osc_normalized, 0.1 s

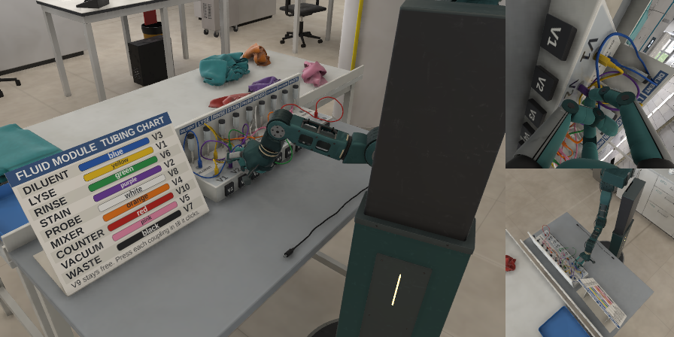R 48 533 963, 21 85 -48, 19 45 87, 14, tips 0 29 105, 6 4 148, -8 5 150. Base. Camera -898 16 1625, 76 36 -54, 43 -90 0

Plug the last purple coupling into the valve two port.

[0.000, 0.000, 0.000, 0.000, 0.000, 0.000, 1.00, 0.000, 0.000, 0.000, 0.055, 0.032, 0.032, -0.049, 0.026, 0.016, 0.000, 0.000, 0.000]
